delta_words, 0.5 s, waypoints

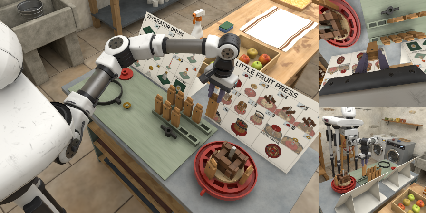R 220 680 643, -1 100 0, -73 -1 68, 29. Base. Camera 931, 1 75 66, 100 -2 0

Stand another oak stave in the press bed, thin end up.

R right 30 up 80 near 110 ccw 6 close 29 B500500500
